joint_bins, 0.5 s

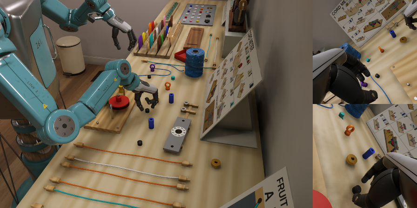R joints 33 22 -49 105 11 -76 42, 483 -90 26, 0 0 -100, 98 20 0, 17, tips 15 24 124, 15 69 125, 6 44 74. L joints 31 41 -29 135 36 -92 34, 425 188 163, 0 -1 -100, -96 29 0, 32, tips 15 -23 124, 22 -70 125, 4 -71 125. Torso joints 326. Base. Camera 376 -909 643, 14 79 -59, 98 -18 -1

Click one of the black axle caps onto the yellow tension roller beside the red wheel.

126 128 127 124 126 133 128 46 128 128 128 128 128 128 128 128 128 128 128 128 128 128 128 128 86 128 128 128 128 128 128 128 128 128 128 128 128 128
